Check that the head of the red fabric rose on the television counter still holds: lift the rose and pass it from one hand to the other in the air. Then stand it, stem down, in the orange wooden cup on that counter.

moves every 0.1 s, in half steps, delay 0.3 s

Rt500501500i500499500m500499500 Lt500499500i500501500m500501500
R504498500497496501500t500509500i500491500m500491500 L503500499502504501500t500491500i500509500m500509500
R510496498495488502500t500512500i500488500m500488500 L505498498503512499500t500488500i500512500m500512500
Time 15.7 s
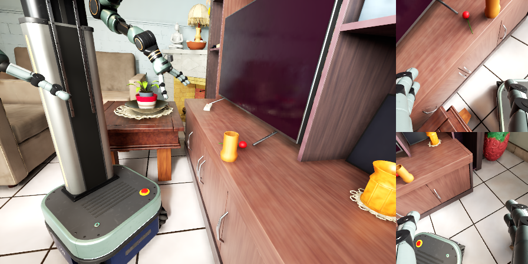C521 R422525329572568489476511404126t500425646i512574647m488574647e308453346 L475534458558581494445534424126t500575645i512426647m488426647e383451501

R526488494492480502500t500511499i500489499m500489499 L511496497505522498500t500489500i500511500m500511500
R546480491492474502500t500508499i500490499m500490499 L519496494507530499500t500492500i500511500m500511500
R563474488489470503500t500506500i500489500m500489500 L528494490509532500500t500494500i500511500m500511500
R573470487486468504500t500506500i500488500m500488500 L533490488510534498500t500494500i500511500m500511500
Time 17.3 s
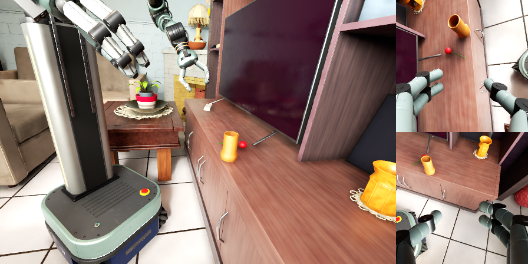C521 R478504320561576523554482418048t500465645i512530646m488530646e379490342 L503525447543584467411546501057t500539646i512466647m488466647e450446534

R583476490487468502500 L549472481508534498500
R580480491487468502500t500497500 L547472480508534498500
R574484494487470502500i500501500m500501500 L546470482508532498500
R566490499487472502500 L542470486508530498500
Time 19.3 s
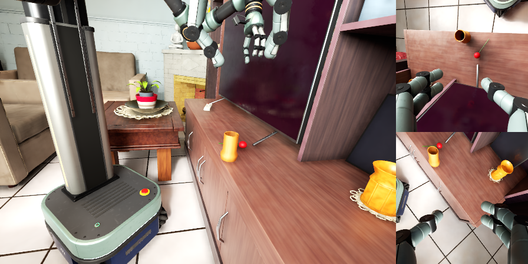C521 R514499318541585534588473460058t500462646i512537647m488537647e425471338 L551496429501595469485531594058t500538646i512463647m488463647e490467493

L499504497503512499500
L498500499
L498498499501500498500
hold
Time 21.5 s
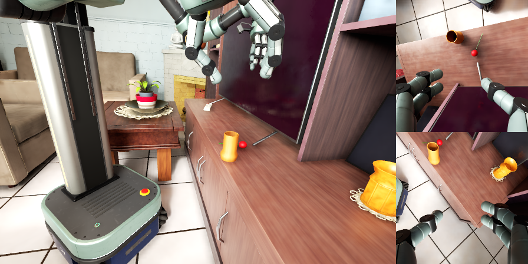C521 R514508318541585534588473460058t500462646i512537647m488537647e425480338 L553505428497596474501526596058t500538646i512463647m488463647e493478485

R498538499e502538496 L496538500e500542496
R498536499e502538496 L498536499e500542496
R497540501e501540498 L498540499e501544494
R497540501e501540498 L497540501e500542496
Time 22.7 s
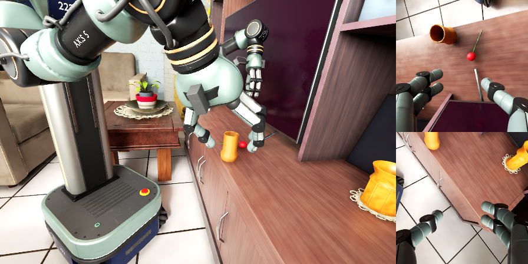C521 R514536318541585534588473460058t500462646i512537647m488537647e424507338 L553533428497596474501526596058t500538646i512463647m488463647e492506485

R498540499e501538498 L497540501e500542496
R498538499e501538498 L498536499e502540496
R498538499e501538498 L498538499e500542496
R497536501e501538498 L497536501e500540496
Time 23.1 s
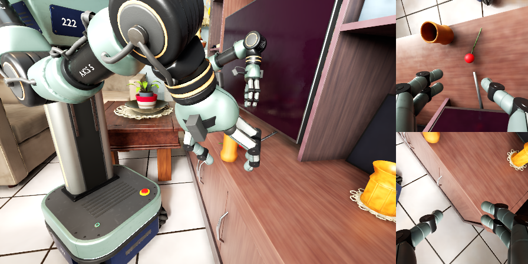C521 R514545318541585534588473460058t500462646i512537647m488537647e424516338 L552543428497596474501526596058t500538646i512463647m488463647e492515485

R497540501e501540498 L497538501e500542496
R497538501e501540498 L497536501e502542496
R498536499e502538496 L498536499e502542496
R498538499e501538498 L498540499e500542496
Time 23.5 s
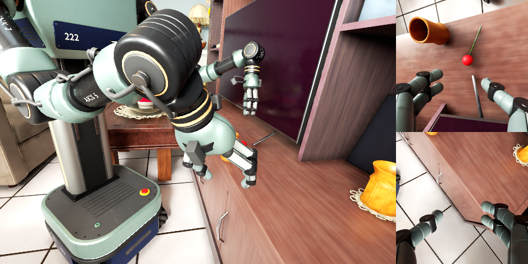C521 R514554318541585534588473460058t500462646i512537647m488537647e424525338 L552552428497596474501526596058t500538646i512463647m488463647e492524485

R498538499e501538498 L498538499e500540496
R497538501e501538498 L497536501e502540496
R497538501e501540498 L497536501e502540496
R497534501e502538496 L497532501e502540496
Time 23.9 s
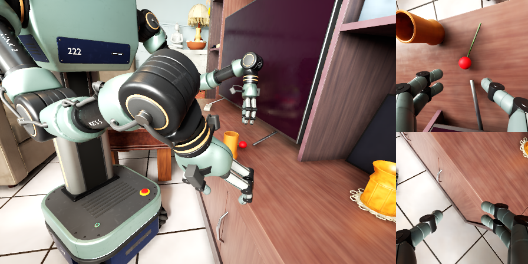C521 R514563318541585534588473460058t500462646i512537647m488537647e424534338 L552560428497596474501526596058t500538646i512463647m488463647e492532485

R498524499e505534496 L498524499e506536497
R498516499e504524497 L498516499e505526496
R498508499e501510498 L499508502e502512496
L499500502
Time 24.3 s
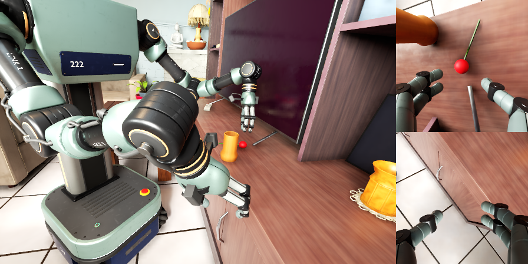C521 R514571318541585534588473460058t500462646i512537647m488537647e425543338 L552568428497596474501526596058t500538646i512463647m488463647e493541485

hold
hold
hold
hold
L495516493t500499500i500501500m500501500
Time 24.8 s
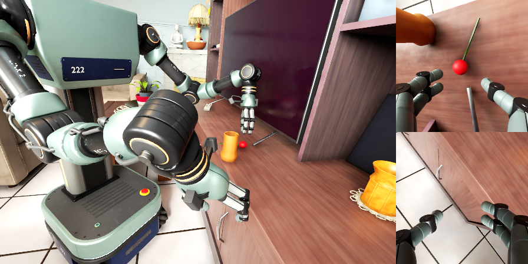C521 R514572318541585534588473460058t500462646i512537647m488537647e425544338 L553569428497596474501526596058t500538646i512463647m488463647e493542485

L491534486500502500500t500496499i500503499m500503499
L488542484t500497500i500503500m500503500
L490542485i500502500m500502500
L491536486501500498500t500495500i500504500m500504500
L494526490t500499500i500501500m500501500
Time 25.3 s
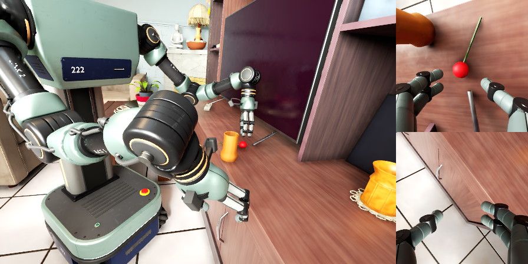C521 R514572318541585534588473460058t500462646i512537647m488537647e425544338 L552574426497596474502526596054t500536645i512465646m488465646e490545483

L494518494t500495499i500504499m500504499
L496510498t500501500i500501500m500501500
L498504499t500501500
hold
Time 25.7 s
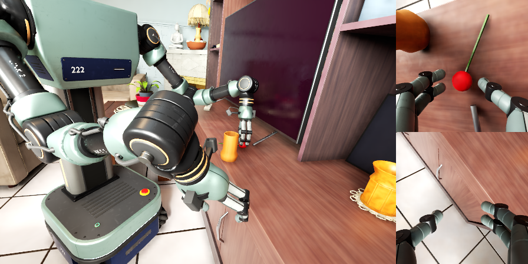C521 R514572318541585534588473460058t500462646i512537647m488537647e425544338 L550581423497597474502526597048t500533645i512467646m488467646e487548480

hold
Lt500496501i500505500m500505500
hold
Li500505500m500505500
Lt500495500i500505500m500505500
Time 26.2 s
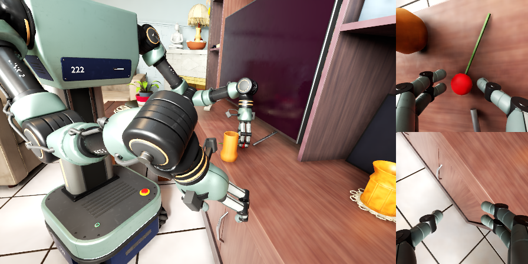C521 R514572318541585534588473460058t500462646i512537647m488537647e425544338 L550582423497597474502526597046t500532645i512469646m488469646e487549480

Lt500495500i500505500m500505500
Lt500495500i500505500m500505500
Lt500495500i500505500m500505500
Lt500498500i500505500m500500501
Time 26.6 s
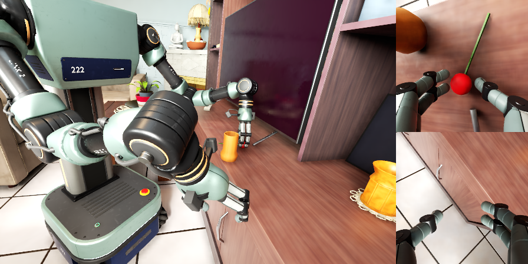C521 R514572318541585534588473460058t500462646i512537647m488537647e425544338 L550582423497597475502526597034t500526645i512475646m488475646e487549480

Lt500501500i500505500m500499500
Li500505500
L504488497500496500500t500498500i500501500m500503499
L514466496501488498500t500494499i500501499m500505499
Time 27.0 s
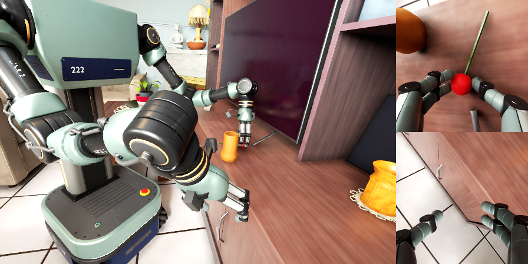C521 R514572318541585534588473460058t500462646i512537647m488537647e425544338 L550583423497597474502526597027t500523646i512481646m488477647e487549480

L533452488500478496500t500490497i500503498m500507498
L556448480501470494500t500493498m500505499
L563456471499466493500i500505499m500506499
L560466464498466492500
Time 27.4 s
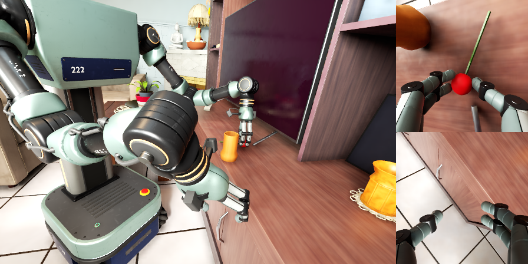C521 R514572318541585534588473460058t500462646i512537647m488537647e425544338 L553578423500597474497526597025t500522646i512482647m488478647e490547478

L549476460497464494500t500494498m500507498
L542482456498462495500t500495499m500506499
L531488455498464495500t500494498m500506498
L521492452497464496500t500495499m500505499
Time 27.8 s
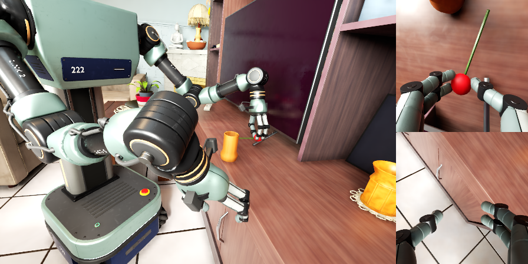C521 R514572318541585534588473460058t500462646i512537647m488537647e425544338 L566570416511596475474527593023t500521645i512482646m488479647e496544466

L513496450496464498500
L507498449496462498500
L501500448496462498500
L493502446498464499500t500494498m500506498
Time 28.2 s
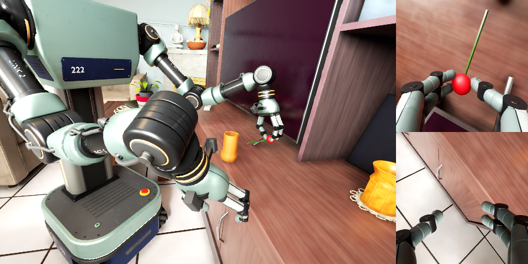C521 R514572318541585534588473460058t500462646i512537647m488537647e425544338 L573568406519595477449530581022t500520645i512483646m488479647e497543453

L488502446497464501500
L483502443497462501500
L480504444497464501500
L478504443497466501500
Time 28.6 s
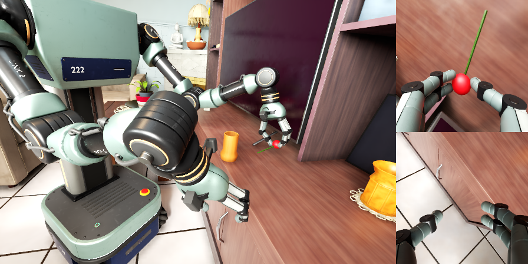C521 R514572318541585534588473460058t500462646i512537647m488537647e425544338 L573569394525595482429531563021t500520645i512483646m488480647e494543441

L474504443498464504500
L470504441498464504500
L467504439498464504500
L464504440499464506500
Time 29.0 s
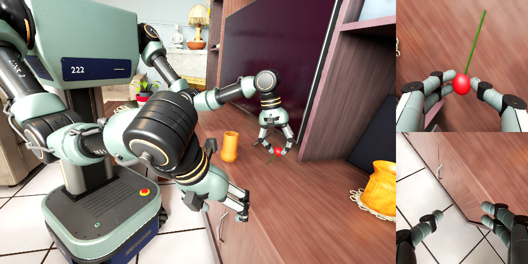C521 R514572318541585534588473460058t500462646i512537647m488537647e425544338 L569570382528595487414531541021t500520645i512483646m488480646e489541429

L462504439499464506500
L461506438500464504500i500505499
L461508438500464504500
L459508442499464506500
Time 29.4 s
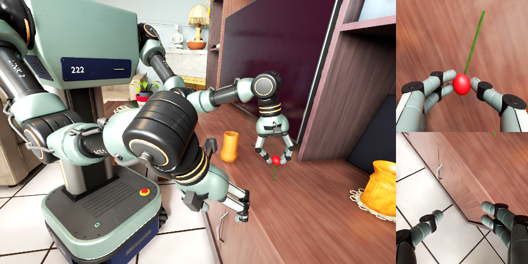C521 R514572318541585534588473460058t500462646i512537647m488537647e425544338 L562572369527596494405527515020t500519645i512483646m488480646e485536417

L457512441499464506500
L459518442499466506500
L467522451499470506500
L477524467500476504500
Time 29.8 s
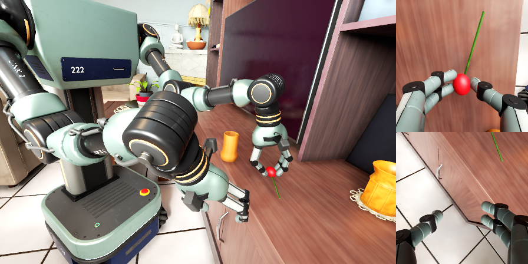C521 R514572318541585534588473460058t500462646i512537647m488537647e425544338 L554574355523597501404523488020t500519645i512484646m488481646e483528407

L484524483501484503500t500494498i500504498
L492518494499492502500t500493498i500505498m500505499
L496510498
Lm500506498
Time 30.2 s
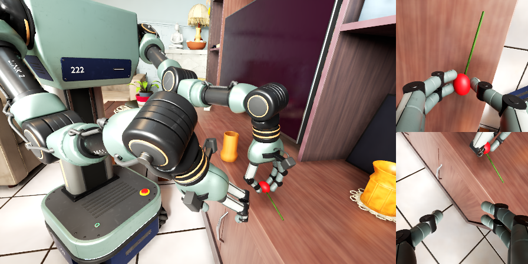C521 R514572318541585534588473460058t500462646i512537647m488537647e425544338 L547580346519598506407520468019t500519645i512484646m488481646e485517402

hold
hold
hold
hold
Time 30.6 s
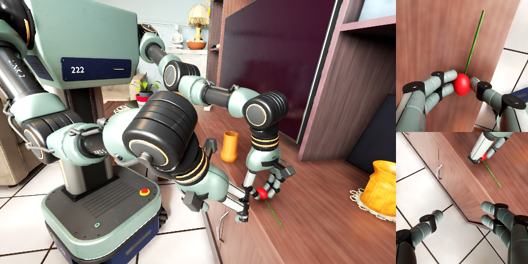C521 R514572318541585534588473460058t500462646i512537647m488537647e425544338 L547582345518598506408519466018t500518645i512485646m488482646e485516402

L498498504500498500500
L499496506
hold
L498498504
hold
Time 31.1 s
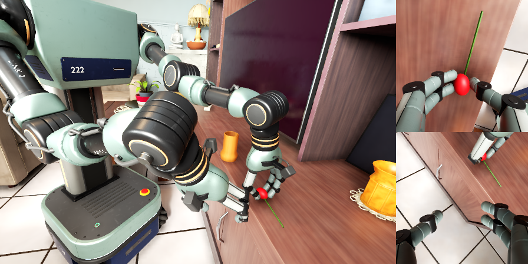C521 R514572318541585534588473460058t500462646i512537647m488537647e425544338 L547582345518598507408519465018t500518645i512485646m488482646e486516402

hold
R499498502 L496498503t500496499i500504499m500504499
R499498502500498500500 L496498503499502497500t500499500i500501500m500501500
Lt500501500i500499500m500499500
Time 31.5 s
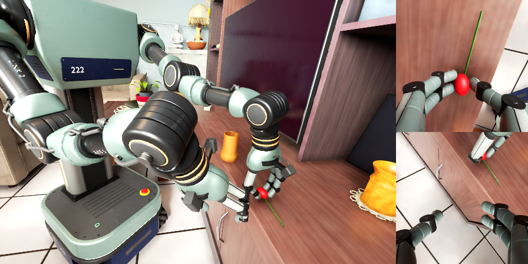C521 R514572318541585534588473460058t500462646i512537647m488537647e425544338 L547582345518598507408519465017t500518645i512485646m488482646e486516402

R500498500 L496496503500500500500
L498474504t500501500i500498500m500498500
L498448504t500503500i500497500m500497500
L498422504495496504500t500508500i500490500m500492500
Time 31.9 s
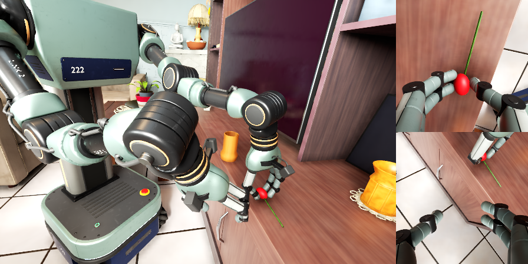C521 R514572318541585534588473461058t500462646i512537647m488537647e425544338 L547582345519598506408520466020t500519645i512484646m488481646e485518402

L503404506491492509500t500516500i500482500m500484500
L509406509486486513500t500514500m500487500
L512416511482480520500
L514430512480480521500
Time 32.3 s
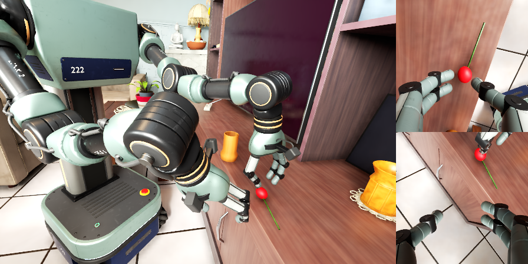C521 R514572318541585534588473461058t500462646i512537647m488537647e425544338 L547567346515599503409516463037t500528645i512474647m488473646e485518402

R503498504 L516440513480480521500i500498500
R513492514 L515446510479478523500m500499500
R527486526 L515452510479478523500
R543480539 L514458512477478522500
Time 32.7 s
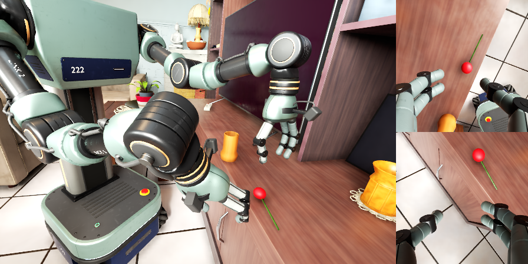C521 R514572318541585534588473461058t500462646i512537647m488537647e425544338 L550551347502599490414496448055t500536645i512465646m488465646e493512406

R556478548 L514460512477478522500
R564482555 L514464512480478521500
R568488559 L512466511480478521500
R563500556 L510470510477480522500
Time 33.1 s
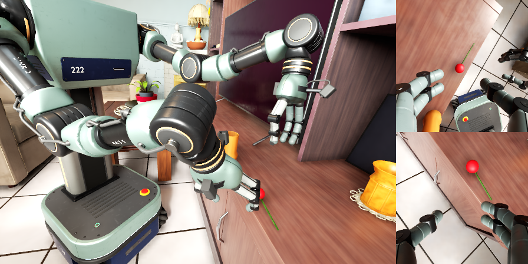C521 R523569326541585534588473461058t500462646i512537647m488537647e432539342 L553542349488596473427473438055t500536645i512464646m488464646e500509412

R553512549 L510474510477480522500
R537518536 L510478510480478521500
R523518521 L508480506481480519500
R509512509 L504486505483484516500
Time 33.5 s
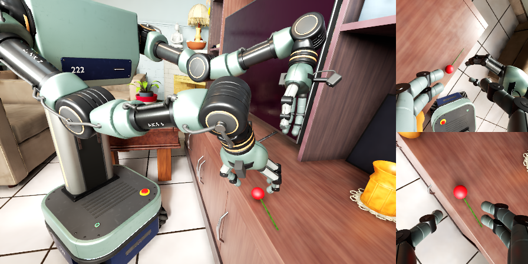C521 R537569338540585534588474461058t500462646i512537647m488537647e440530347 L556535351479587455443452433055t500537645i512464646m488464646e505509419

L500494504488490509500
L498496504495496504500
L497496501499498502500
hold
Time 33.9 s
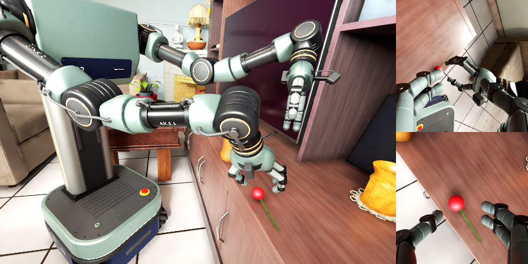C521 R540572340541585534588473461058t500462646i512537647m488537647e442528348 L557533352476578442458438434055t500537645i512464646m488464646e507512424

hold
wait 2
L496500498
hold
L496498498
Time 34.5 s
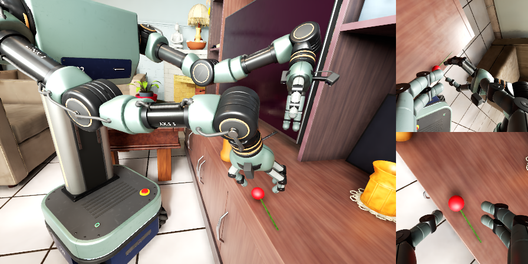C521 R540572340541585534588473461058t500462646i512537647m488537647e442528348 L557532352476578442459437434055t500537645i512464646m488464646e507512424

hold
hold
hold
R500502504496492500500t500502500i500499500m500499500
R502510510491484500500t500505499i500496499m500496499
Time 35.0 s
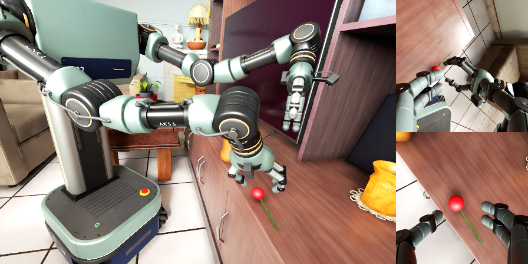C521 R540572340541585534588473461058t500462646i512537647m488537647e442528348 L557533351476578442459438434055t500537645i512464646m488464646e507512423

R507524517489480499500t500501500i500499500m500499500
R508536523489478499500t500504500i500496500m500496500
R507536522493486501500t500502500i500498500m500498500
R508528515t500503500
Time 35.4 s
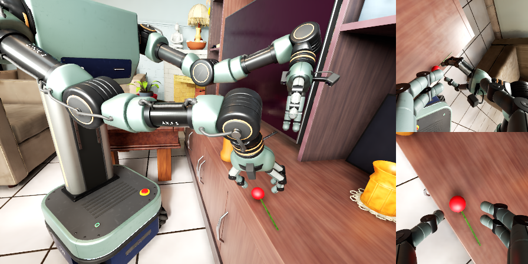C521 R541575342538586534591471471053t500465645i512535646m488535646e444525348 L557533351476578442459438434055t500537645i512464646m488464646e507512423

R506518510t500500501i500499500m500499500
R501510507t500499500
Rt500499500
hold
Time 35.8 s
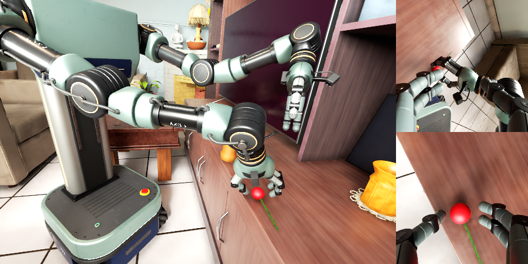C521 R543582346535588533593471478048t500467645i512533646m488533646e447519347 L557533351476578442459438434055t500537645i512464646m488464646e507512423

hold
Rt500503500i500496500m500496500
Rt500504500i500495500m500495500
hold
Rt500504501i500495500m500495500
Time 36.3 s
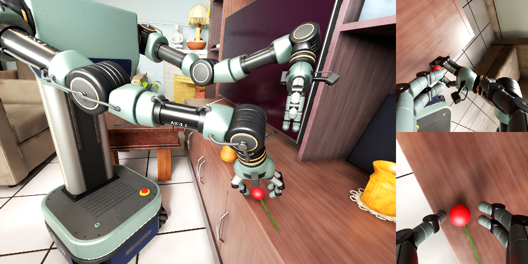C521 R543582346535588533593471478047t500468645i512532646m488532646e447518347 L557533351476578442459438434055t500537645i512464646m488464646e507512423

Rt500503501i500495500m500495500
Rt500504500
Rt500504500i500496500m500496500
R497500501t500504500i500496500m500496500
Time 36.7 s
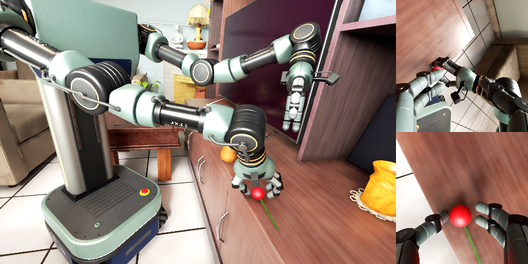C521 R543583346535588533593471478036t500473645i512527646m488527646e447518347 L557533351476578442459438434055t500537645i512464646m488464646e507512424

Rt500504500i500496500m500496500
Rt500499500i500496500m500501500
Ri500496500m500501500
Ri500496500
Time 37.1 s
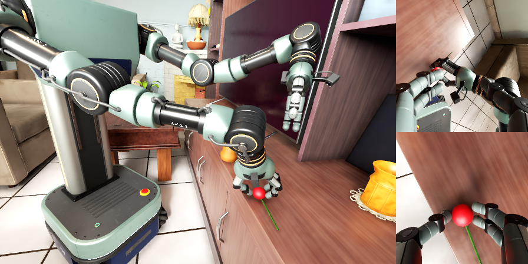C521 R544583346535588533593471478028t500477645i512522646m488523647e447518347 L557533351476578442459438434055t500537645i512464646m488464646e507512424

R496496500i500495501
R494482499t500502500i500499500m500497500 L497498501
R493462496t500506499i500497499m500495499
R494444494506508501500t500510497i500496497m500493498
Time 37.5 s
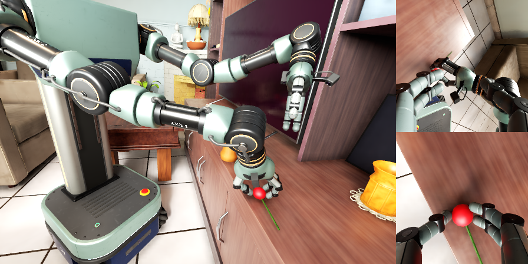C521 R544583346535587533593471478027t500477645i512518647m488524647e447518347 L557533351476578442459438434055t500537645i512464646m488464646e507512423

R496434491513518505500t500506498i500496498m500495498
R496440491517522507500t500505499m500495499
R499448493520526506500i500495499
R500458491521528507500
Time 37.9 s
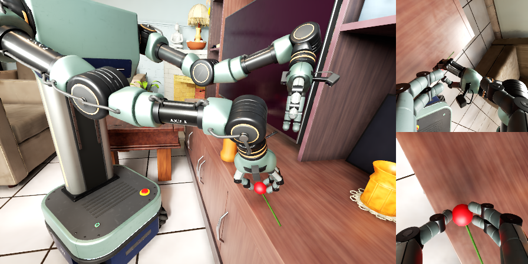C521 R543574345536587534592472473024t500479645i512517646m488522647e446521348 L557533351476578442459437434055t500537645i512464646m488464646e507512424

R500464491521528507500i500496499
R502468492521526507500
R503470495521526507500
R503472495520528506500
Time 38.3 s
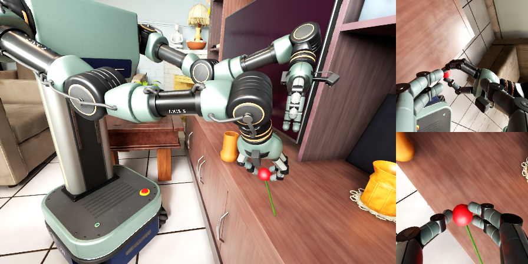C521 R543564343539583539586483452023t500478645i512517646m488521647e446521346 L557533351476578442459438434055t500537645i512464646m488464646e507512424

R503476495520528506500
R503478495520528506500
R503478495521528507500
R503482495521526507500
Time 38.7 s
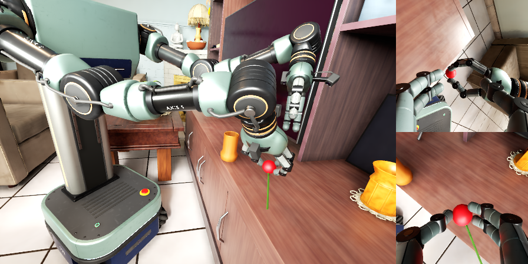C521 R545558342543579543574496433023t500479645i512517646m488521647e445521344 L557533351476578442459438434055t500537645i512464646m488464646e507512424

R503482495520526506500
R502482496520526506500
R504484497520526506500 L496500500
R504488497520528506500 L491512500495496502500t500496500i500503500m500503500
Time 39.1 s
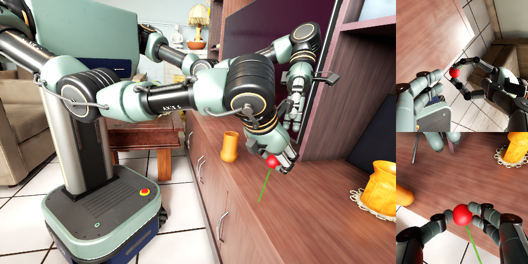C521 R546554341548575546559511420023t500479645i512517646m488521647e444522343 L557533351476578442459438434055t500537645i512464646m488464646e507512424

R502488496520528506500 L484524500491490504500t500499500i500502500m500502500
R501490498520526506500 L480532499491488504500t500497500i500503500m500502500
R501490498518524505500 L481530492491490504500t500501500i500501500
R498494499513520505500t500505499i500495499 L488518493
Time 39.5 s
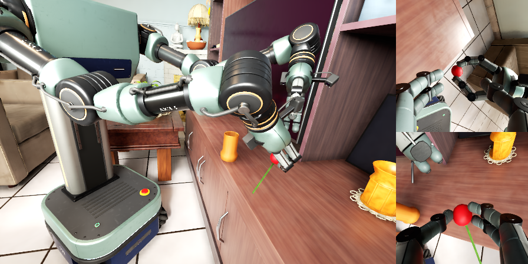C521 R548551340554570546540526412022t500479645i512517646m488521647e443524343 L556535351476576440461436434052t500535645i512465647m488465646e505518425

R498496499510514503500 Lt500501500i500499500
hold
L497498501
Rt500506498i500495498m500495499
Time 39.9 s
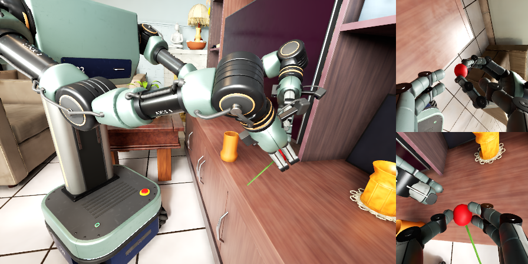C521 R548549340559567545524538411022t500479645i512516647m488521647e442527344 L554540350478572435466432435051t500535645i512467647m488466646e502524427

hold
L498500499i500501500
L494512490t500496500i500503500m500503500
L491524479t500500501i500501500m500500501
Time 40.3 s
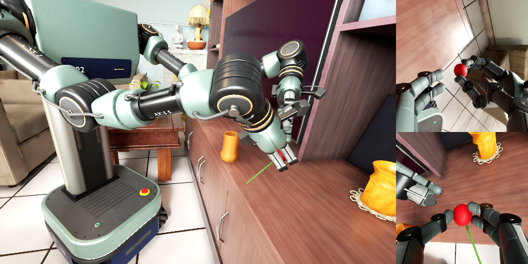C521 R549549340560567545523540411021t500480645i512516647m488520647e442527344 L554540350478572435466432435052t500535645i512466647m488466646e502524427

L489532474t500500501
L489532474t500501500m500499500
L490526476
L493518483
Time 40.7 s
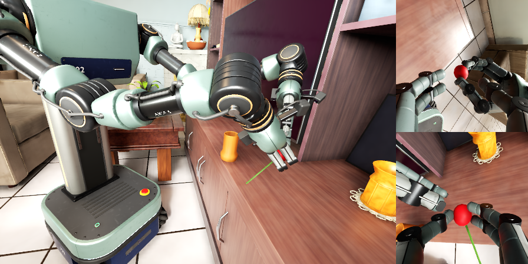C521 R548549340560567545523539411021t500480645i512516646m488520647e442527344 L553544347478572435466431435050t500534646i512467647m488467647e501525425

L495512488
L495508493
hold
L496500498
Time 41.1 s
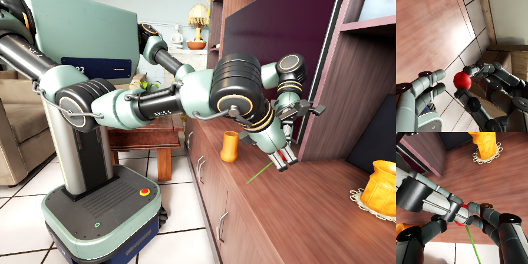C521 R549549340560567545523539411020t500480645i512516646m488520647e442527344 L551550342478572435466432435050t500534646i512467647m488467647e499525423

L497498501t500496500i500504500m500504500
Lt500495500i500505500m500505500
Lt500495500i500505500m500505500
Lt500495500i500505500m500505500
